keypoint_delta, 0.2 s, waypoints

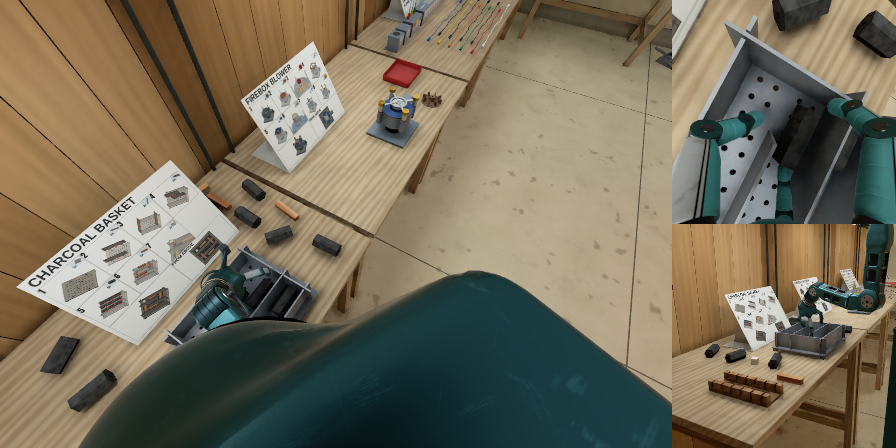R -244 772 266, 22 91 35, 85 0 -52, 94, tips 0 -35 152, 56 32 152, -57 33 152. Base. Camera 850, 0 86 52, 100 0 0

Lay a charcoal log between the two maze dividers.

R498501495511492512504493516i500500500m501500500 B500500500
